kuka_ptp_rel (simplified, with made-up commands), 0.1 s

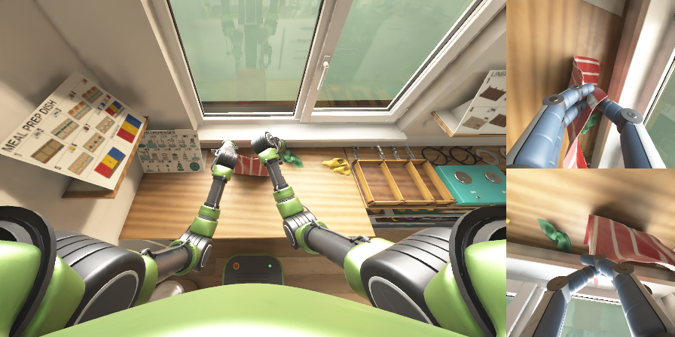R joints -21 19 91 -48 -92 -88, 639 -109 1090, 35 0 -94, -27 96 -11, 0, tips 0 11 138, 12 -6 143, -12 17 144. L joints -16 7 99 -25 -46 -153, 648 115 1076, 41 2 -91, 91 6 41, 0, tips 0 5 145, 12 -3 147, -12 -4 147. Torso joints 817. Base. Head 0 58. Camera 103 0 1808, 53 0 -85, 0 -100 0

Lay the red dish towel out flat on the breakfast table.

R: PTP_REL {A1 -0.42, A2 -1.62, A3 0.61, A4 -0.09, A5 0.38, A6 1.02}
L: PTP_REL {A1 -0.32, A2 -1.67, A3 0.44, A4 -1.01, A5 0.93, A6 1.28}
